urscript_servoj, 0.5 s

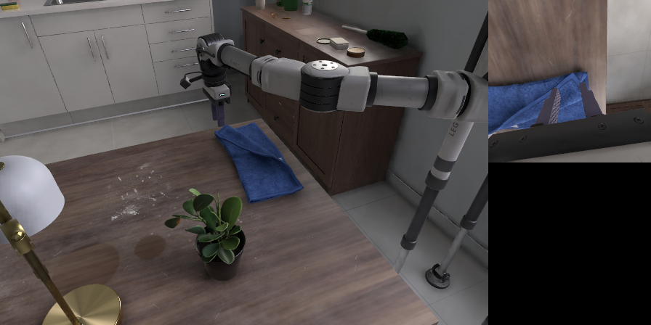R joints 25 91 89 48 90 91 103, 693 -514 829, -1 0 -100, 8 -100 0, 34. Torso joints 558. Camera 914 356 1321, -26 -76 -60, -94 35 -3
servoj([0.4288, 1.5834, 1.5509, 0.8361, 1.5677, 1.5956, 1.7972])
rq_move(176)
set_torso([0.558])

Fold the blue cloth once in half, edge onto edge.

servoj([0.4463, 1.5771, 1.5550, 0.7997, 1.5696, 1.5904, 1.8333])
rq_move(188)
